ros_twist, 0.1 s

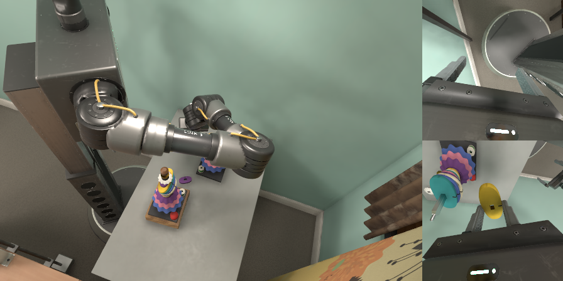R 355 -83 1034, 7 34 -94, -98 22 0, 40. L 44 164 670, 30 -22 -93, -86 -48 -16, 110. Base. Camera 153 -683 1967, 24 48 -84, 95 -30 9

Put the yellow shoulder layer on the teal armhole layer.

right_twist: {linear: {x: 0.185, y: -0.070, z: 0.155}, angular: {x: -0.02, y: 0.08, z: -1.00}}
right_gripper: {position: 0.036}
left_twist: {linear: {x: 0.000, y: 0.000, z: 0.000}, angular: {x: 0.00, y: 0.00, z: 0.00}}
left_gripper: {position: 0.110}
cmd_vel: {linear: {x: 0.000, y: 0.000}, angular: {z: 0.00}}
